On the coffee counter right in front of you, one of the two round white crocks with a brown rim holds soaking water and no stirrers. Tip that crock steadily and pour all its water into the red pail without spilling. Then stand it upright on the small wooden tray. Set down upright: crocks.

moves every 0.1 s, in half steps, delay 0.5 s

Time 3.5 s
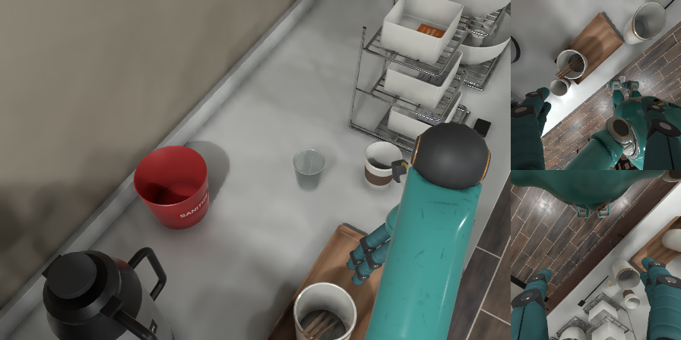C554 R622661347500600499402500482126t500425646i512574647m488574647e686639362 L545662328501600500598499519126t500575645i512426647m488426647e526640266

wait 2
L502506506500502500500
L504512515502506499500
L504520525502510499500
L506530535503512498500e487508522
L511538542503516498500e482512529
L512546546504520495500e478516531
L516554551507522492500e477520532
L518560554508524491500e474524532
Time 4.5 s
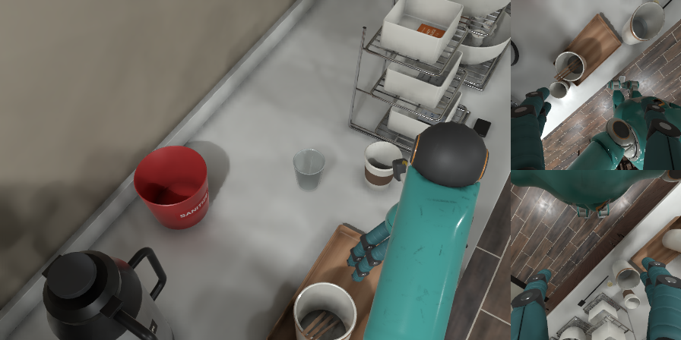C554 R622661346500600499402500482126t500425646i512574647m488574647e686639362 L545664331501600500599499515126t500575645i512426647m488426647e525640267

L522566553510528490500e472528533
L525570554513528488500e470534533
L527572552515528486500e467540530
L528570547518528484500e466544525
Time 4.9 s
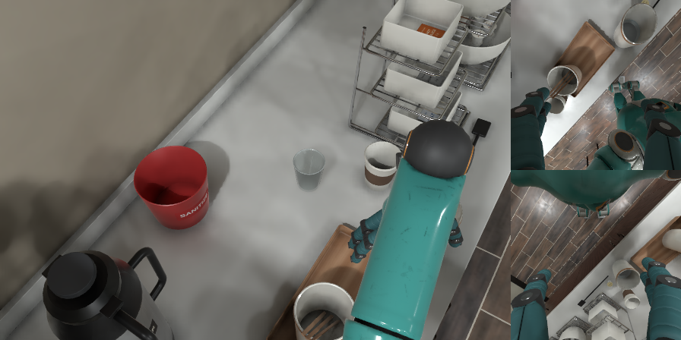C554 R622661346500600500402500482126t500425646i512574647m488574647e686639362 L548673340504600502600496503126t500575645i512426647m488426647e523642272

L531568542520528483500e464550519
L532566539523526480500e465552514
L530560533526524481500e466554505
L529552528527522482500e468554497
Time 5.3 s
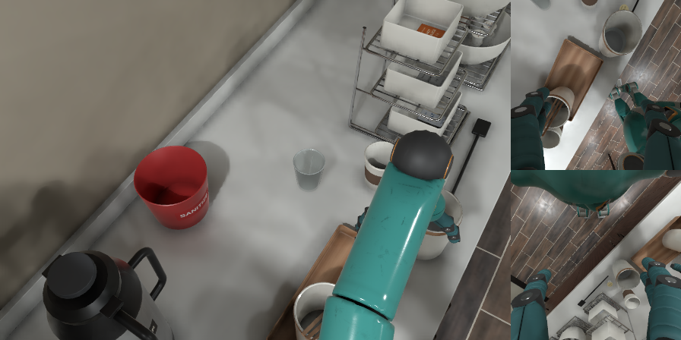C554 R622661346500600500402500482126t500425646i512574647m488574647e686639362 L554689353514599509597488480126t500575645i512426647m488426647e515650281

L525546524528520481500e471554492
L522536519530518483500e474548482
L518528514531514484500e478544477
L514522512530512487500
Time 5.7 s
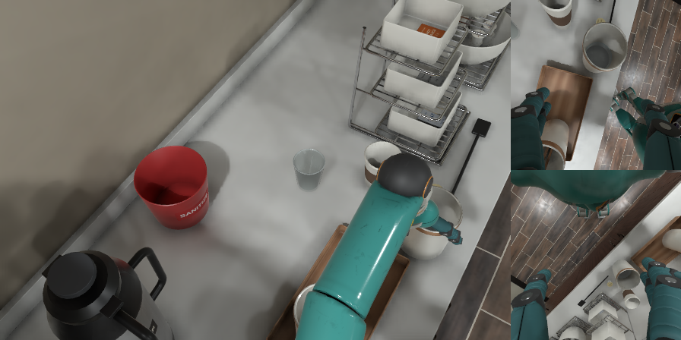C554 R622661346500600500402500482126t500425646i512574647m488574647e686639362 L560702360528594518590481461126t500575645i512426647m488426647e510658284

L510516510529510488500
L506510505528508491500
L502504503527504492500e492524466
L501502502525504494500
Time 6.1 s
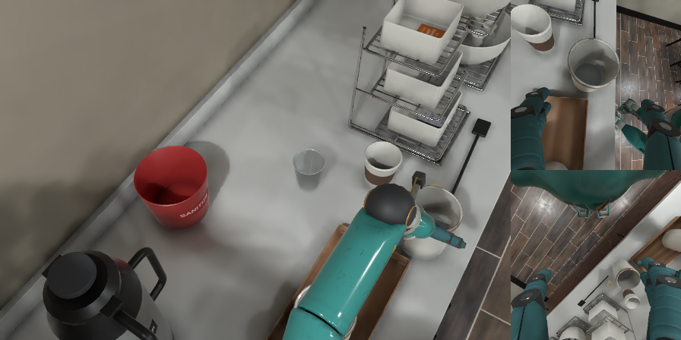C554 R622661346500600499402500482126t500425646i512574647m488574647e686639362 L566711366544583534580481443126t500575645i512426647m488426647e503670282

L500500500524502495500
L499496498520502497500e498510471
L497496500516502501500
L497498500513500500500
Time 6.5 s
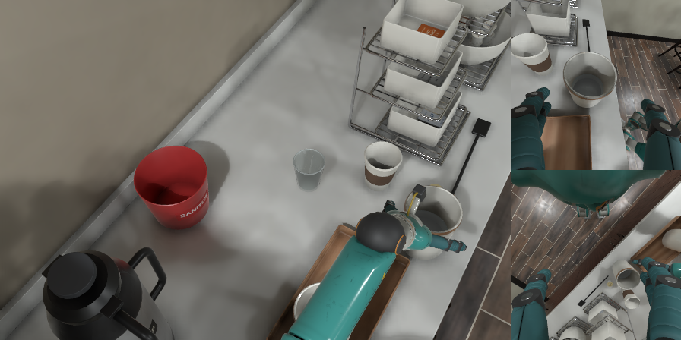C554 R622661346500600499402500482126t500425646i512574647m488574647e686639362 L568713368552571548576488436126t500575645i512426647m488426647e500677275

L500496500509500498500
L499498498504500499500
L500500500
hold
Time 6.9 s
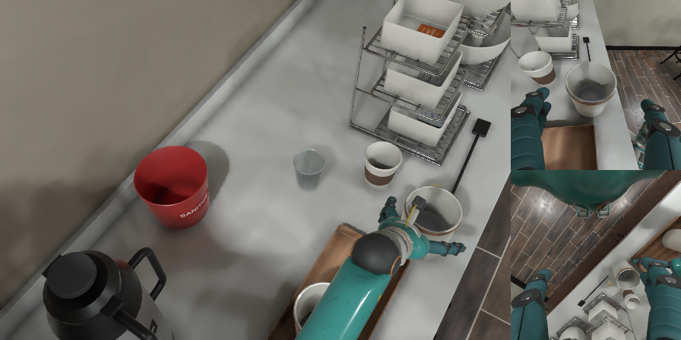C554 R622661347500600499402500482126t500425646i512574647m488574647e686639362 L568713368554563556574496433126t500575645i512426647m488426647e500679270

hold
hold
L502506503
L507514510
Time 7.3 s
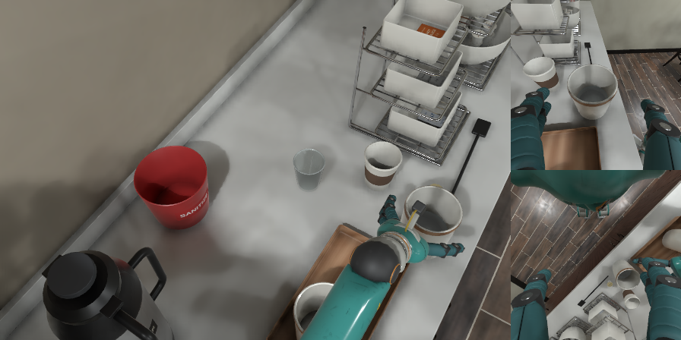C554 R622661346500600499402500482126t500425646i512574647m488574647e686639362 L567712368554559560574500433126t500575645i512426647m488426647e500680268

L513526518
L518536527
L524548535
L526554538
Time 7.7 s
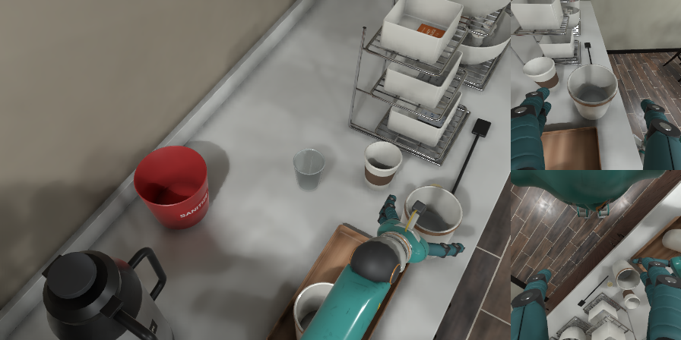C554 R622661346500600499402500482126t500425646i512574647m488574647e686639362 L568713368554559560574500433126t500575645i512426647m488426647e500680268

L528554537
L524548532
L519538526
L514528519e508498534
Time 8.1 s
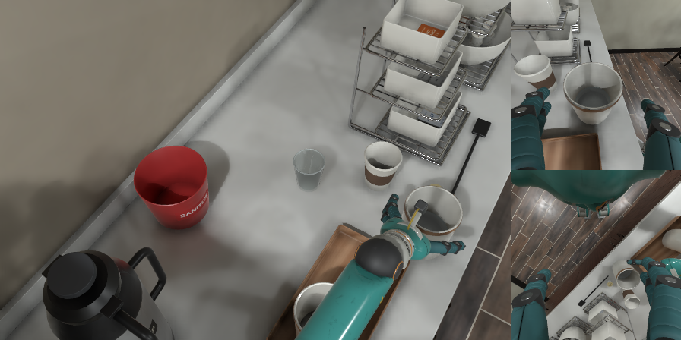C554 R622661346500600500402500482126t500425646i512574647m488574647e686639362 L571719372554560560574500433126t500575645i512426647m488426647e500678273

L508516511e503506520
L505510506e501504512
hold
hold
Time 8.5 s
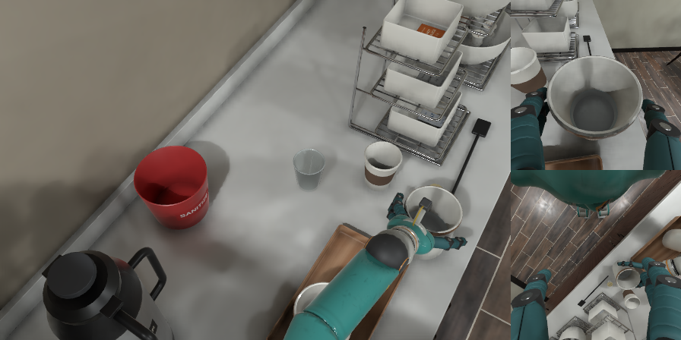C554 R622661347500600499402500482126t500425646i512574647m488574647e686639362 L576730380554560559574500433126t500575645i512426647m488426647e503674286

hold
Lt500495500m500505500
hold
Lt500495500m500505500
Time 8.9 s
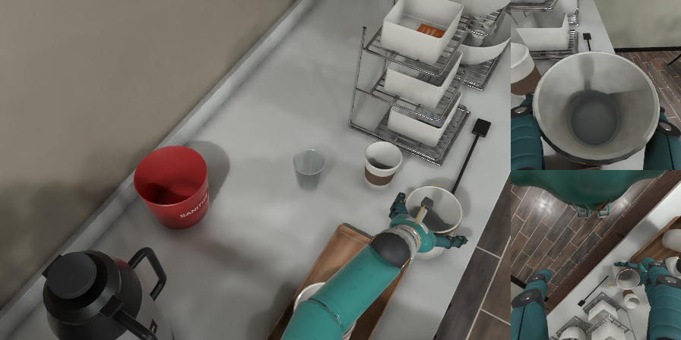C554 R622661346500600500402500482126t500425646i512574647m488574647e686639361 L578733382554560559574500433126t500575645i512426647m488426647e504674291

Lt500496500m500504500
Lt500496500m500505500
hold
Lt500498500m500504500
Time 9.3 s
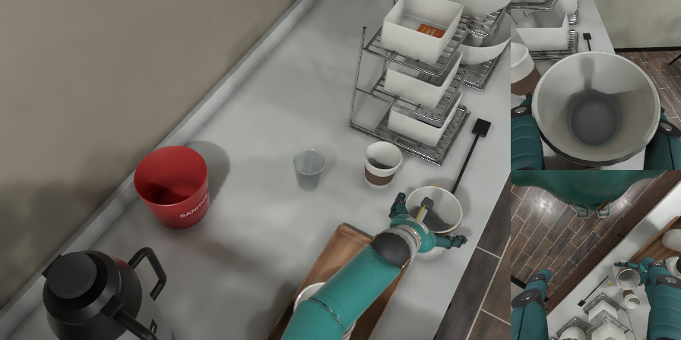C554 R622661346500600499402500482126t500425646i512574647m488574647e686639362 L578733382554560560574500433126t500571646i512426647m488430647e504674291

Lt500498500m500504500
Lm500504500
Lt500498500m500504500
Lt500498500m500504500
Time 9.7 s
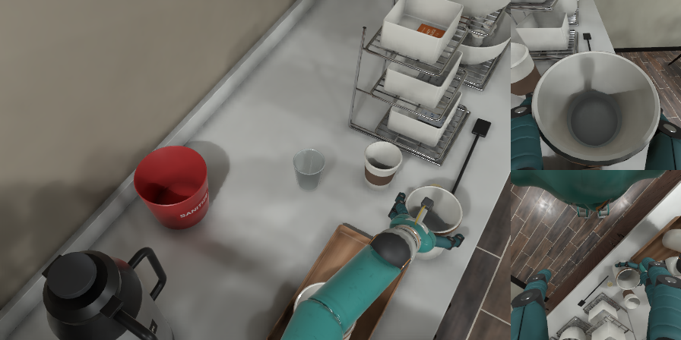C554 R622661346500600499402500482126t500425646i512574647m488574647e686639362 L578733382554560560574500433119t500567646i512426647m488435647e504674291

Lm500499500
Lt500498500
Lt500496501i500506502m500506501
Lt500485502i500515504m500516501
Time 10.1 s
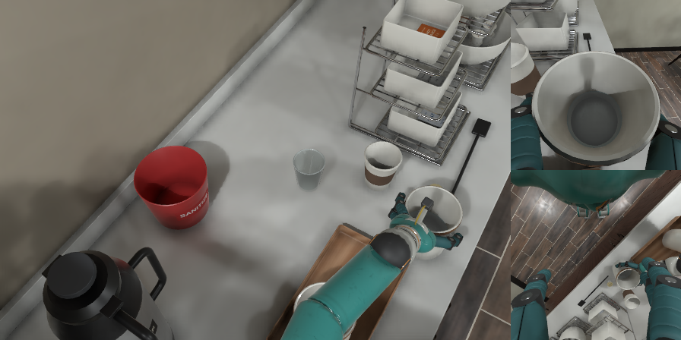C554 R622661346500600499402500482126t500425646i512574647m488574647e686639362 L578733382554560560574500433115t500565646i512426647m488439647e504674291

Lt500472502i500525506m500525501
Lt500469501i500522505m500528501
Lt500468499i500515502m500530500
Li500512502
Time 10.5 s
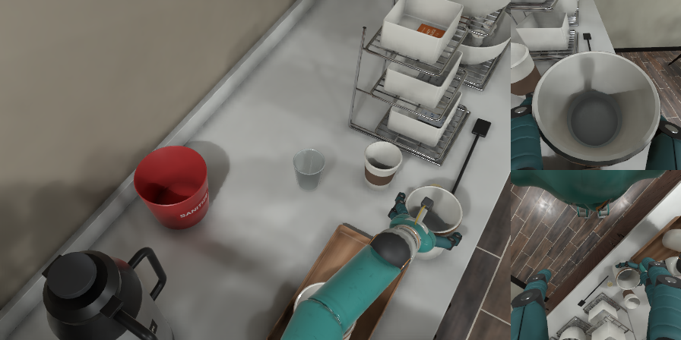C554 R622661346500600499402500482126t500425646i512574647m488574647e686639362 L578733382554560560574500433112t500562646i512427647m488439647e504674291

Li500511502
L500500500501500502500t500470499
hold
hold
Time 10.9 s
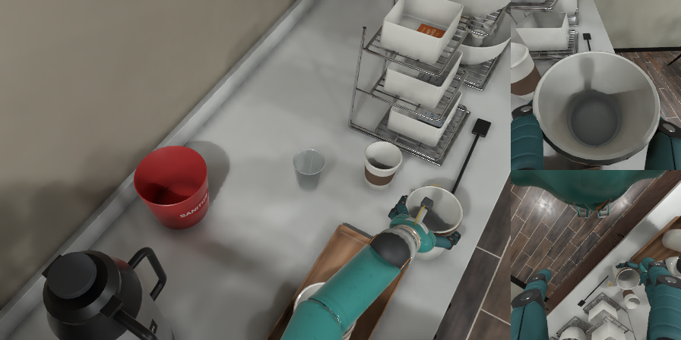C554 R622661346500600499402500482126t500425646i512574647m488574647e686639362 L578733382554559559574499433101t500559647i512439650m488442647e504674291

L500492500
L500482500
L500464500
L500448500
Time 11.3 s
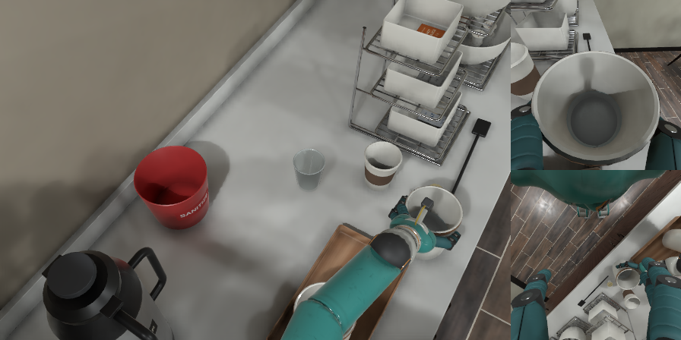C554 R622661347500600499402500482126t500425646i512574647m488574647e686639362 L578733382554559560574499433101t500559647i512439650m488441647e504674291

L500440500
L500442500
L500456500i500510502m500531500
L499474498
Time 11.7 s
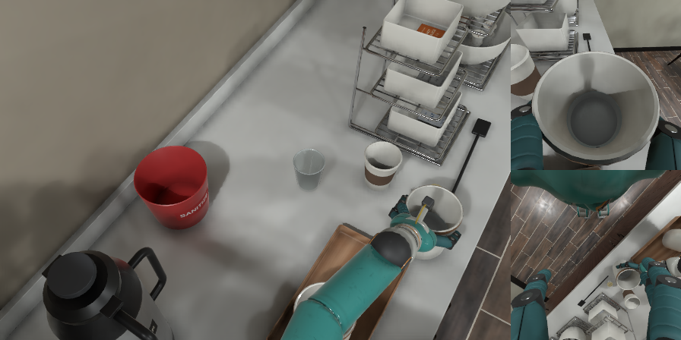C554 R622661347500600499402500482126t500425646i512574647m488574647e686639362 L578732382554560559574500433101t500559647i512439650m488441647e504674291

L499486498
hold
hold
hold
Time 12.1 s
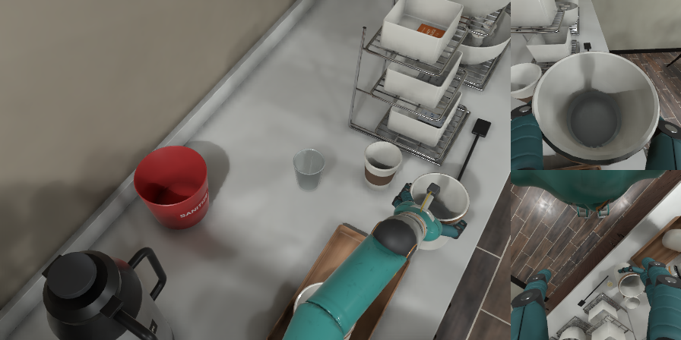C554 R622661347500600499402500482126t500425646i512574647m488574647e686639362 L578720382554560560574500433101t500559647i512439650m488441647e503672288

L492496499500498500500
L482494499500494500500
L469490498500490500500
L456488498500486500500t500469500i500509502m500532500
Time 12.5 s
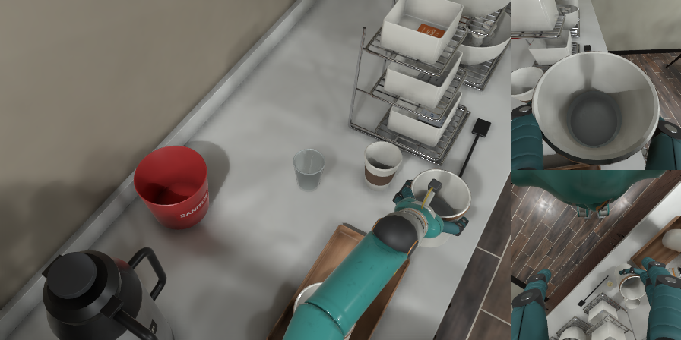C554 R622661347500600499402500482126t500425646i512574647m488574647e686639362 L578718382554560560574500433101t500559647i512439650m488441647e503672287

L438484497500480500500
L422482496500474500500
L410480497500470500500
L402476499500468500500
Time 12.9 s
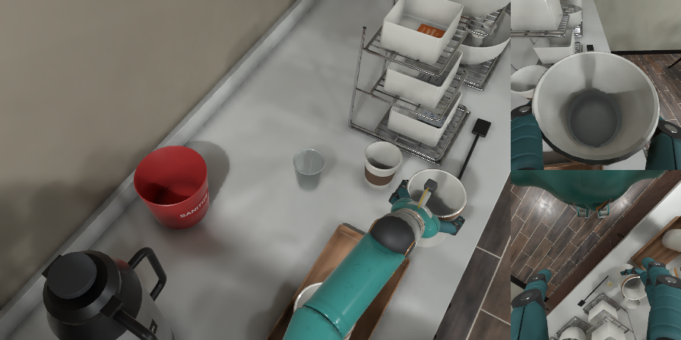C554 R622661347500600499402500482126t500425646i512574647m488574647e686639362 L575718382552560561576500435101t500559647i512439650m488441647e503673286

L399474498500468500500
L397472500501468502500
L400470500500468500500
L401468502500466500500t500468499i500508501
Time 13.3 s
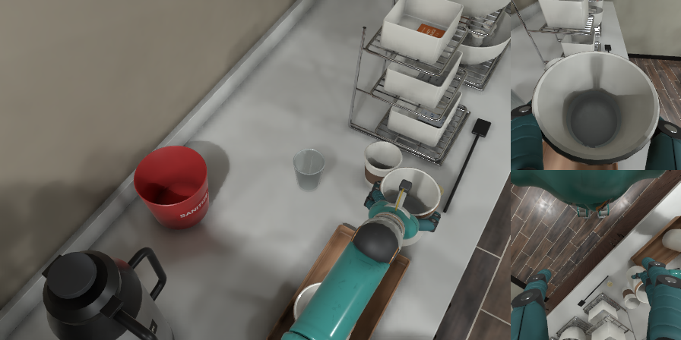C554 R622661347500600499402500482126t500425646i512574647m488574647e686639362 L558715382539560570587500451101t500559647i512439650m488441647e500677275

L400466500500466500500e501504482
L400466500501466502500e502500486
L400466500501466502500e501498492
L400464503500468500500
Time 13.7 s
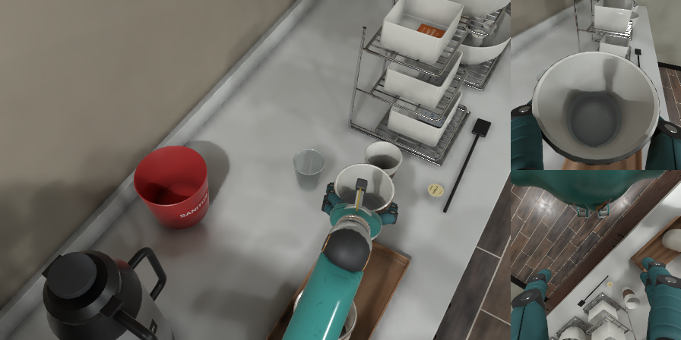C554 R622661347500600499402500482126t500425646i512574647m488574647e686639362 L535709382522560577596500473101t500559647i512439650m488441647e499681266

L402466503500468500500
L402468503501468502500
L401468504499468506500
L402472506496470508500i500508502m500534500
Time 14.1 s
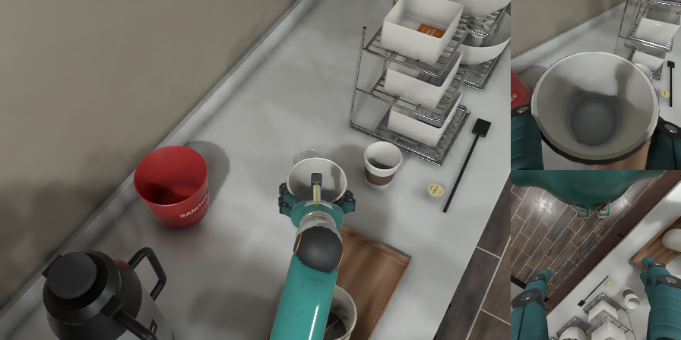C554 R622661347500600499402500482126t500425646i512574647m488574647e686639362 L513703383501560580600500498101t500558647i512439649m488441647e500682263

L406476508496474511500
L406478511495476516500
L405482514491478522500
L408486517486480525500
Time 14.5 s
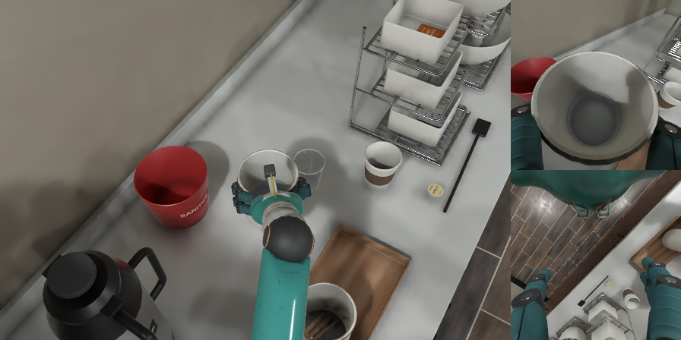C554 R622661347500600499402500482126t500425646i512574647m488574647e686639362 L493697383485560579598500519101t500558647i512439649m488441647e500681265

L409488518485480526500
L409490518486482528500
L409490518484482529500e515486566
L409490518484482529500
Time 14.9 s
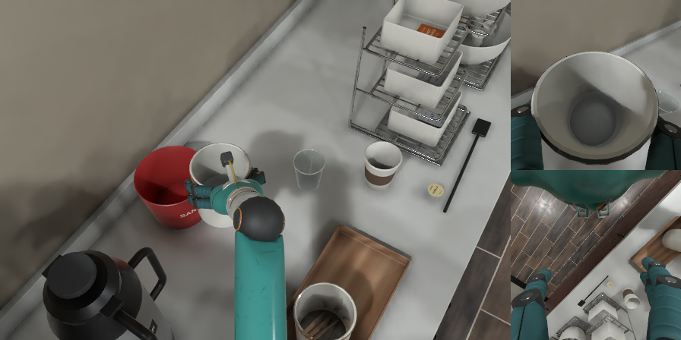C554 R622661347500600499402500482126t500425646i512574647m488574647e686639362 L471693385465560571592511537101t500558647i512438649m488441647e500678271

L417494520485484526500
L425490516488486524500
L440492513490488520500
L452494509490490517500i500507502
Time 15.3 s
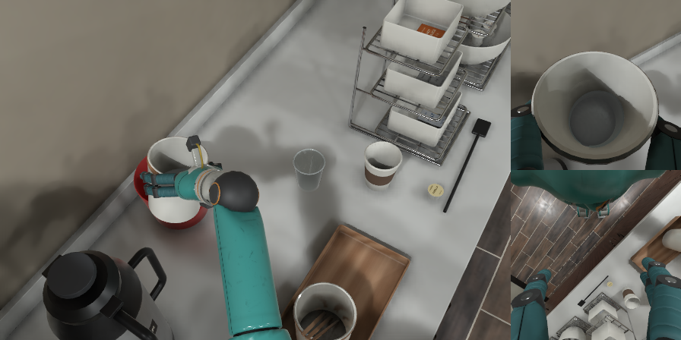C554 R622661347500600499402500482126t500425646i512574647m488574647e686639362 L450691389444559558582532547101t500558647i512438649m488441647e502673283

L469494508494494512500
L482496506496496508500
L492496503
L498496501498500504500
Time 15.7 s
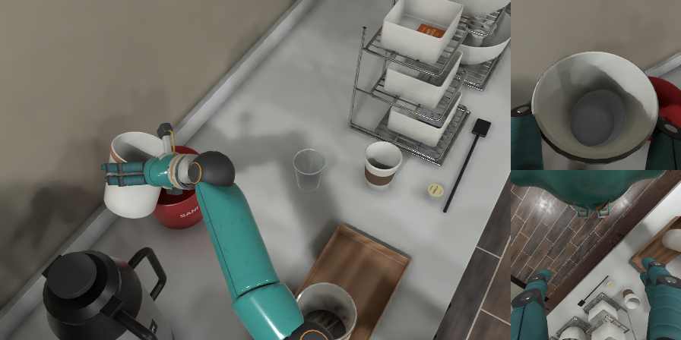C554 R622661347500600499402500482126t500425646i512574647m488574647e686639362 L430690392427552544568551552101t500558647i512438649m488441647e508671302

L500496497
hold
hold
L502498499498500504500
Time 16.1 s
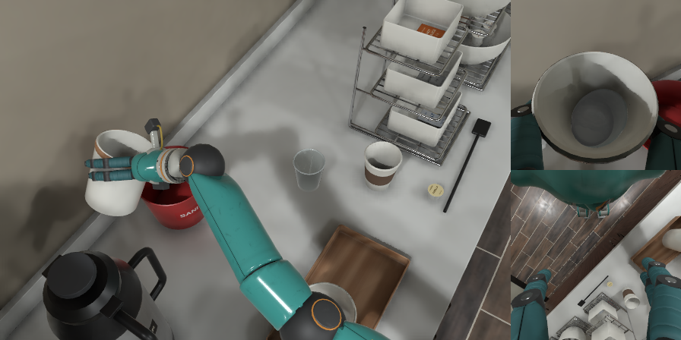C554 R622661347500600499402500482126t500425646i512574647m488574647e686639362 L425690394423550540564557552102t500558647i512438649m488441647e511672308

L502500499496500505500
L500504500493500508500
L500508500490500513500
L503512500486500515500i500506501m500535499
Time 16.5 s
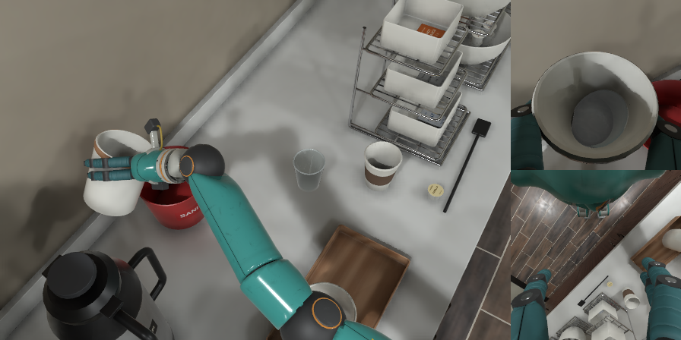C554 R622661347500600499402500482126t500425646i512574647m488574647e686639362 L425690394423549540563557552102t500558647i512438649m488441647e511672309

L502512499485500516500
L502512499486500518500
L503512500486500518500
L503510500486500518500
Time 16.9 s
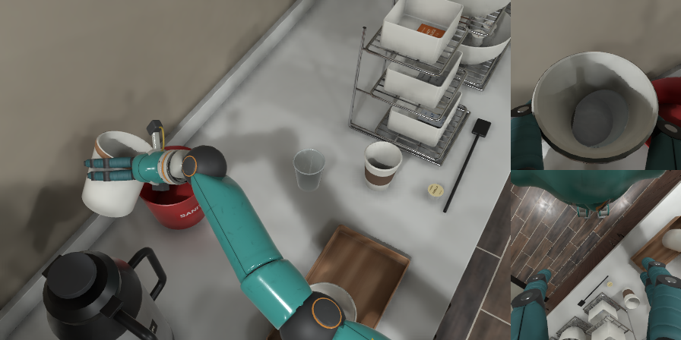C554 R622661347500600499402500482126t500425646i512574647m488574647e686639362 L425691394420547538561562550102t500558647i512438649m488441647e511672309

L504506502486500515500
L506504501488500514500
L506502501488500514500
L504500502490500513500
